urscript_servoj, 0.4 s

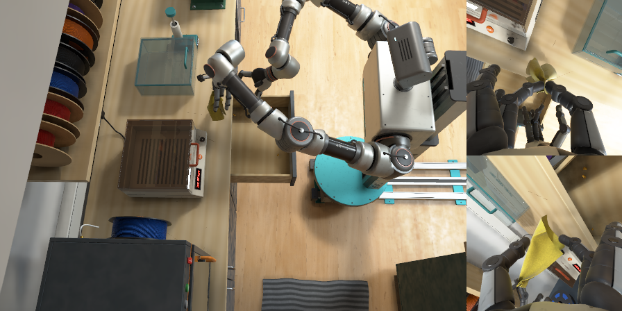R joints 112 26 -101 108 -122 73 120, 627 -62 1013, 77 7 -64, -57 53 -63, 47, tips 0 -33 145, 23 99 133, 0 32 147, -23 99 133. L joints 109 1 -84 39 -95 95 -30, 713 11 1117, 31 2 -95, 36 -93 10, 0, tips 0 10 143, 23 -77 145, 0 -6 144, -23 -77 145. Torso joints 597. Base. Camera 502 708 2313, 9 -34 -94, -99 -9 -7
servoj([1.9562, 0.4550, -1.7635, 1.8787, -2.1274, 1.2757, 2.0869]) # right
rq_move(159) # right
set_thumb([0.000, -0.033, 0.145]) # right
set_index([0.023, 0.099, 0.133]) # right
set_middle([0.000, 0.032, 0.147]) # right
set_ring([-0.023, 0.099, 0.133]) # right
servoj([1.9080, 0.0159, -1.4648, 0.6818, -1.6583, 1.6645, -0.5300]) # left
rq_move(255) # left
set_thumb([0.000, 0.010, 0.143]) # left
set_index([0.023, -0.077, 0.145]) # left
set_middle([0.000, -0.006, 0.144]) # left
set_ring([-0.023, -0.077, 0.145]) # left
set_torso([0.597])
set_base([0.000, 0.000, 0.0000])

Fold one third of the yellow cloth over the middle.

servoj([1.8643, 0.3635, -1.6857, 1.9481, -2.2975, 1.4413, 2.7054]) # right
set_index([0.023, 0.102, 0.129]) # right
set_middle([0.000, 0.031, 0.147]) # right
set_ring([-0.023, 0.102, 0.129]) # right
servoj([1.9081, 0.0081, -1.4611, 0.6658, -1.6614, 1.6714, -0.1676]) # left
set_thumb([0.000, -0.017, 0.126]) # left
set_middle([0.000, 0.031, 0.116]) # left
set_ring([-0.023, -0.077, 0.146]) # left
set_base([0.000, 0.000, -0.0004])
